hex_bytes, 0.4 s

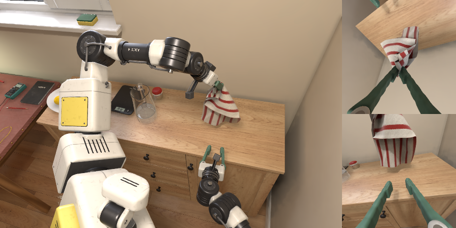R 99 937 548, 23 37 90, 97 0 -25, 40. L 120 689 706, 46 81 36, -62 0 79, 2. Camera 1038, -8 77 64, 99 11 0

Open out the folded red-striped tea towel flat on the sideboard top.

7FD7FD802800800800AE36D37F957481F6B6825F8D
